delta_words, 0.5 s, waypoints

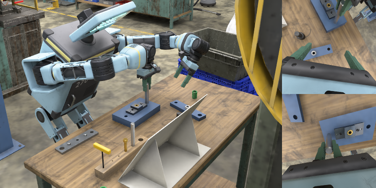R 25 814 1646, 0 100 0, -61 0 -79, 22. L 200 780 1668, -49 86 -11, -22 0 97, 110. Base. Camera 940, 0 46 89, 100 1 0

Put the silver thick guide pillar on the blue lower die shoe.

R right 0 tipaway 0 open 15 L right 0 B500500500
